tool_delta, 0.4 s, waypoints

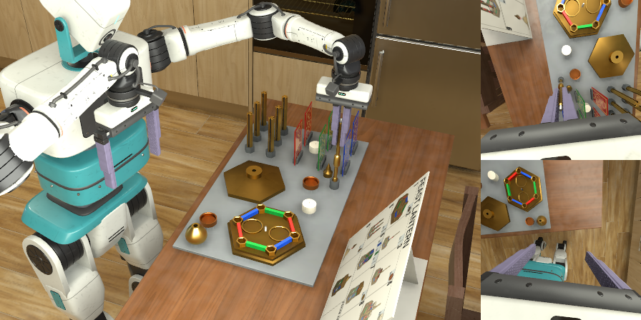R -237 829 1067, 0 100 0, -57 0 -82, 128. L 247 949 1323, 0 100 -1, -93 0 37, 9. Base. Camera 1997, -1 61 79, 100 1 0

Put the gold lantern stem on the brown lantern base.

R500500500 L501500487500500500491 B500500500
